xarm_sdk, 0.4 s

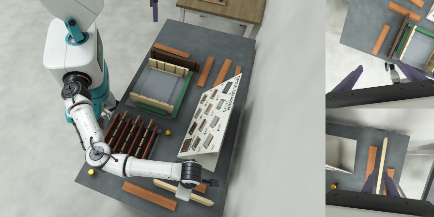R 433 -635 128, -1 1 -100, -49 -87 0, 31. L 441 290 293, 0 0 -100, 0 -100 0, 128. Base. Camera 326 -767 1021, 8 50 -86, 99 -15 0
right.set_servo_cartesian([433.3, -634.9, 127.6, -179.7, 0.7, -29.5])
right.set_gripper_position(208)
left.set_servo_cartesian([441.3, 289.5, 293.4, 180.0, -0.1, 0.1])
left.set_gripper_position(850)
base.move(0.0, 0.0, 0.0)

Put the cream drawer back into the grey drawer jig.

right.set_servo_cartesian([436.9, -642.3, 100.5, -180.1, 0.3, -29.5])
left.set_servo_cartesian([441.2, 289.5, 293.5, 180.0, 0.0, 0.1])
base.move(-0.1, -0.1, 0.0)
